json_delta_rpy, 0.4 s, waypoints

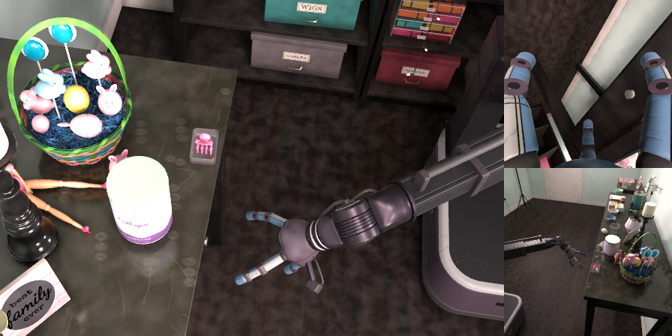R 454 -719 16, 0 -65 -76, 0 -76 65, 142, tips 0 -82 147, 71 41 147, -71 41 147. Camera 1041 -712 1286, -53 -4 -85, -14 99 4

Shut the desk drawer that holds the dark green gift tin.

{"done": true}
